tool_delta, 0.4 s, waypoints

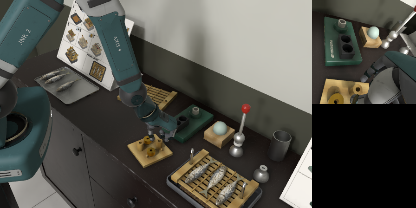R 18 694 746, -17 97 16, 99 16 6, 19, tips 15 23 124, 15 70 125, 6 43 74. Base. Camera 1597, 0 60 80, 100 -1 0

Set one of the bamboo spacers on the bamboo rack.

R497502515500501500499t500500500i500500500m500500500 B500500501
